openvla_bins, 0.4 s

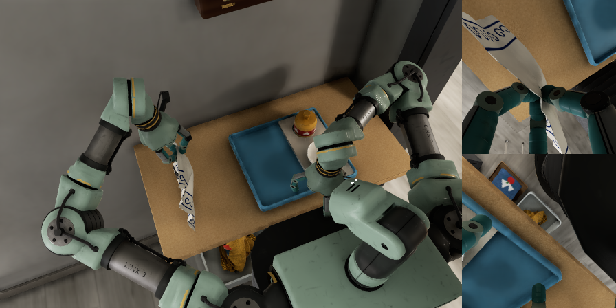R 231 112 976, 5 54 84, -82 51 -28, 109, tips 0 -63 147, 54 31 147, -54 31 147. L -135 -5 937, 29 45 85, 90 -44 -7, 0, tips 0 10 145, 7 -2 144, -3 -3 142. Base. Camera 1006, -5 -54 -84

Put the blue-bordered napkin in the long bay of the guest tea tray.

135 128 126 128 132 134 207 128 127 128 129 130 128 127 130 128 155 109 119 121 114 138 0 128 128 128 128 128 128 128 128 128 128 128 128
